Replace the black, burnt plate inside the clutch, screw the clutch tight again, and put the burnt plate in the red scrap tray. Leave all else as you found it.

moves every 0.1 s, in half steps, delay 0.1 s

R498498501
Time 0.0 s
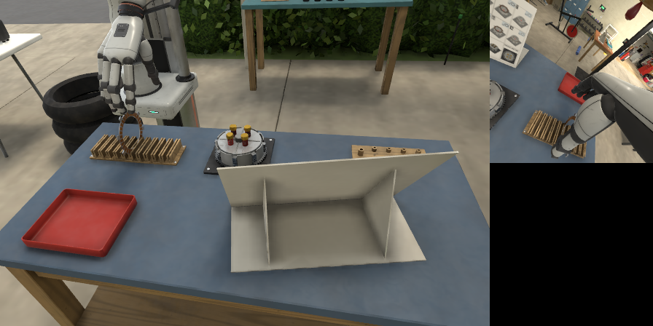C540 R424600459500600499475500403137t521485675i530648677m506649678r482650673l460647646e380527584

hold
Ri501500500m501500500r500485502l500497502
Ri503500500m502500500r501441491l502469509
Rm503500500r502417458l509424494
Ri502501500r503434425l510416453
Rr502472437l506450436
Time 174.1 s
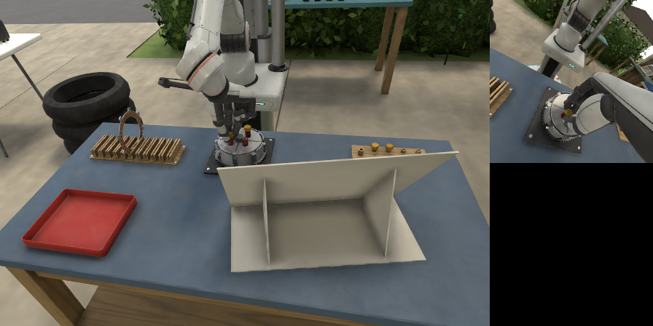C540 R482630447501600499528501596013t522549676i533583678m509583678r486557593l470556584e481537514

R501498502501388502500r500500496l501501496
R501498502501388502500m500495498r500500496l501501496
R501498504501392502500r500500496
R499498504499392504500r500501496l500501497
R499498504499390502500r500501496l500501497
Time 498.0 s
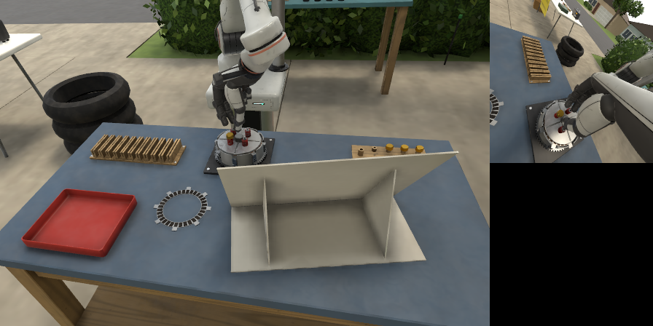C540 R486621447500600500442500582025t521544677i533589678m509590678r486557594l469556585e493531522

R587502504500438500500
R596504502500430500500
R599504503498428499500
R601506504499426498500
R601508504499426498500
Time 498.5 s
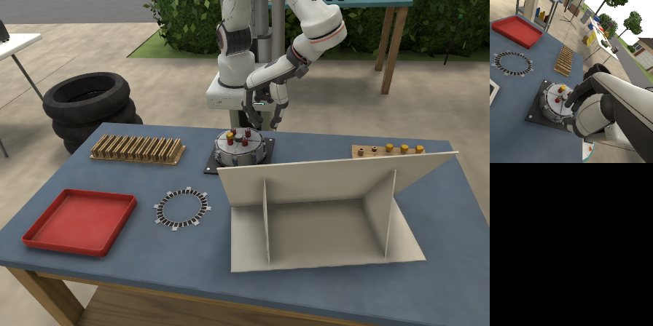C540 R511623447500600500406500533025t521543677i533590678m509590678r486557594l469556585e503528530

R599508503499426498500
R599508503499426498500
R600508501499426498500
R600508501499428498500
R602508502499426498500
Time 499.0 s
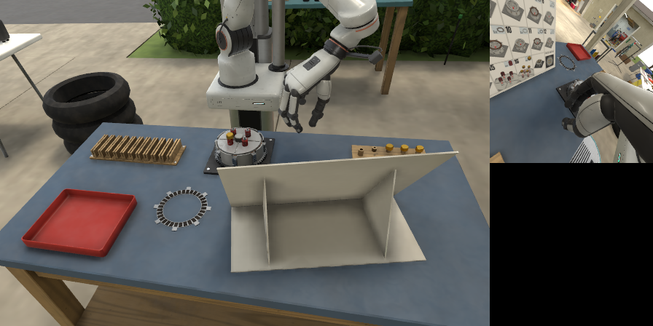C540 R539625447499600501407499464025t521543677i533590678m509590678r486557594l469556585e509525539

R599508503499428496500
R599508503499426496500
R600508501499426496500
R598508501499426496500
R598508501499426496500
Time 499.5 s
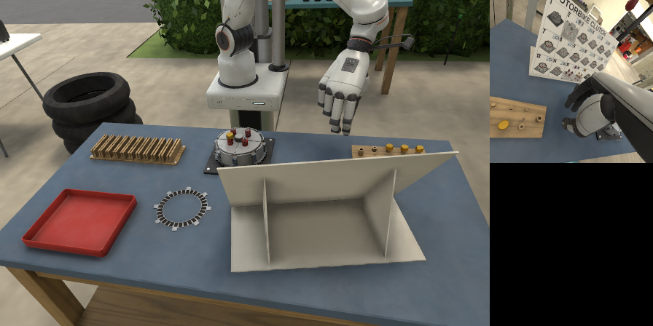C540 R570629446498600501458500409025t521543677i533590678m509590678r486557594l469556585e512524545

R598508501499428496500
R600508501500430494500
R594510500500438494500
R576516498498462493500
R559526499
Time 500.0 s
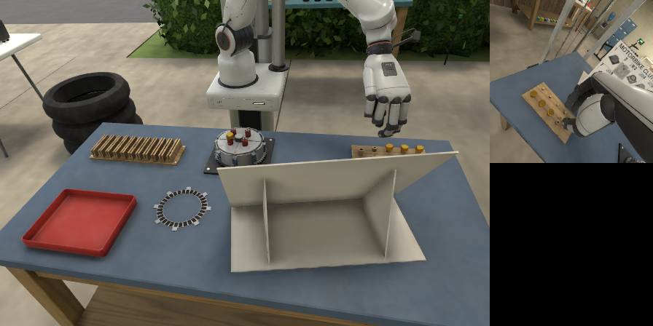C540 R594631446498600500512501401025t521543677i533590678m509590678r486557594l469556585e516526544

R532532499499500496500
R511532499
R498520499
hold
hold
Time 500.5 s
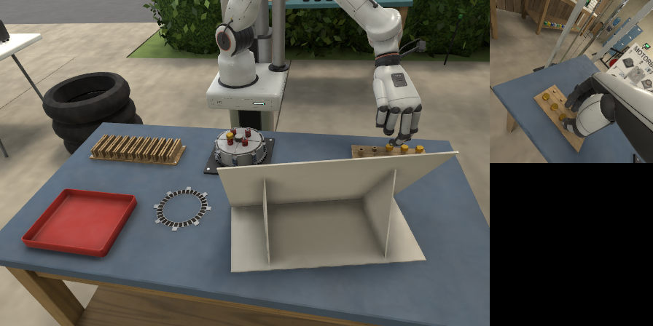C540 R600639445500600500514500401025t521543677i533590678m509590678r486557594l469556585e521530540

hold
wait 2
R498498499
R496496499
hold
hold
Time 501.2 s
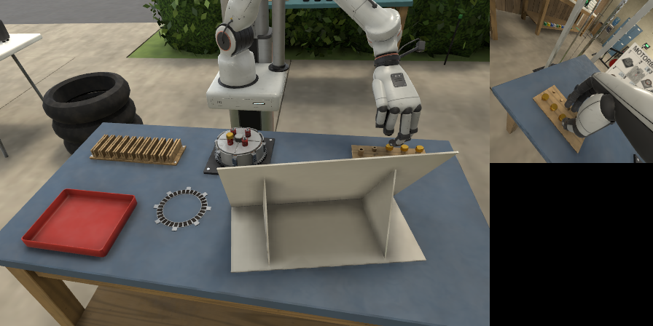C540 R600638445500600500514500401025t521543677i533590678m509590678r486557594l469556585e521529540

hold
R499512504
R497524503
R497530503
R497526503
R497526503
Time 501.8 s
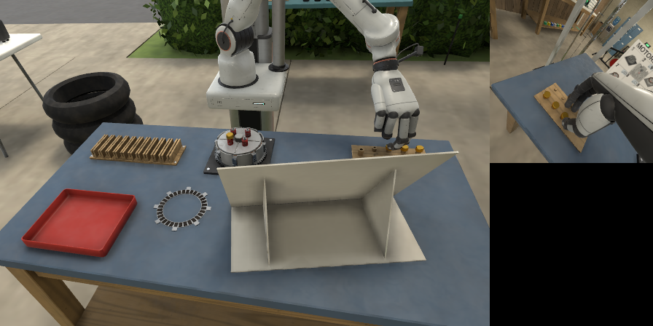C540 R600643445500600500514500401025t521543677i533590678m509590678r486557594l469556585e522530539

R497524503
R499514502500498500500
hold
hold
Rt501504500i500498500m500497500
